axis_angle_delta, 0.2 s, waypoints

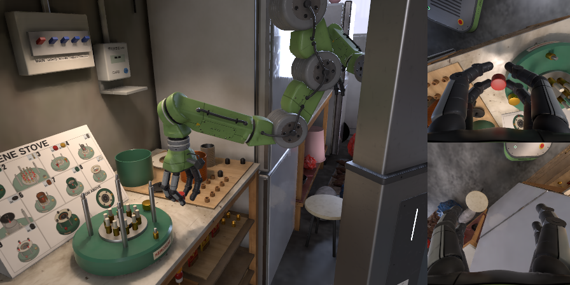R 465 -295 270, 0 0 -100, 0 100 0, 126, tips 18 -74 147, 18 74 147, -18 74 147, -18 -74 147. L 165 501 112, 1 -1 -100, -35 94 -1, 19, tips 19 17 147, 18 -17 147, -18 -20 147, -18 20 147. Base. Camera -591 726 542, 87 -37 -33, -41 -91 -4

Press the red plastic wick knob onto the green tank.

right position: 0.0 0.0 0.0; rotation: -0.99 0.15 0.02 0.1
left position: -3.8 2.8 0.1; rotation: 0.11 0.15 0.98 4.1; gripper: 1.9; thumb: 0.0 0.0 0.0; index: 0.0 0.0 0.0; middle: 0.0 1.5 -0.5; ring: 0.0 -1.6 -0.5
base: 0.0 0.0 0.0
